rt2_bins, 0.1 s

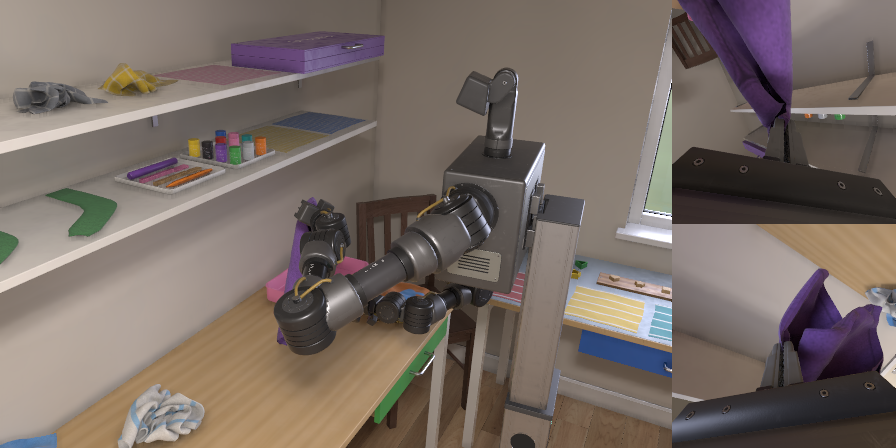R 490 12 274, 100 -3 -8, -3 77 -64, 3. L 497 100 577, 67 -74 -9, 67 55 50, 4. Base. Camera -166 1439 1152, 37 -85 -38, -91 -41 2

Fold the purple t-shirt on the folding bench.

0 128 128 128 128 128 128 245 128 128 128 128 128 128 255 128 128 128
